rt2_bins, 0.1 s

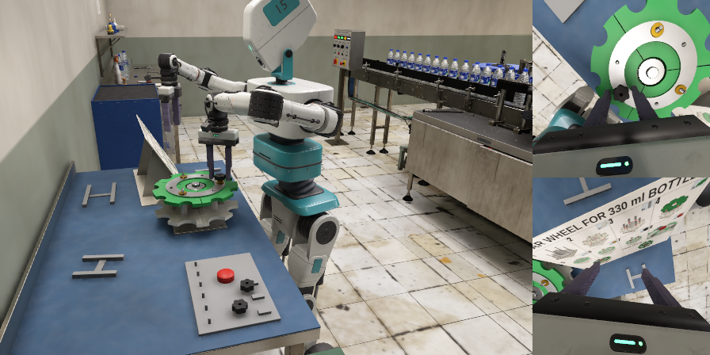R 360 -380 258, 0 0 -100, -64 -77 0, 98. L 337 30 168, 0 0 -100, 72 -69 0, 49. Base. Camera 897 1263 699, -48 -79 -37, -86 52 1

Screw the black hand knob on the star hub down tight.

0 128 128 128 128 128 128 59 128 128 128 128 128 129 201 128 128 128
